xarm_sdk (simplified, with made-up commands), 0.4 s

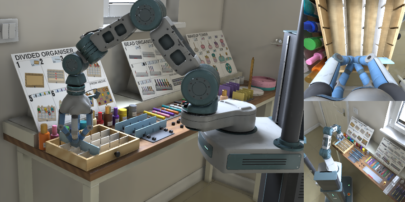R 593 -64 68, 1 -2 -100, 1 100 -2, 5, tips 0 -12 157, 12 0 157, 0 12 157, -13 0 157. Base. Camera 512 1222 589, -13 -95 -29, -99 12 5
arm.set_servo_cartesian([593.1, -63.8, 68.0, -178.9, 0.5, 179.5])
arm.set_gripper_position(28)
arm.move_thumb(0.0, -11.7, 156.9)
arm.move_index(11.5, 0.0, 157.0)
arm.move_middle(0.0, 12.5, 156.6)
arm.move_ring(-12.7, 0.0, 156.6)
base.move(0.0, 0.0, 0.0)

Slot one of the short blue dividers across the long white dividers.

arm.set_servo_cartesian([594.0, -64.7, 49.7, -179.8, 0.1, 179.4])
arm.set_gripper_position(0)
arm.move_thumb(0.0, -4.1, 153.0)
arm.move_index(-0.9, 0.0, 150.2)
arm.move_middle(0.0, 1.3, 150.4)
arm.move_ring(-1.7, 0.0, 150.7)
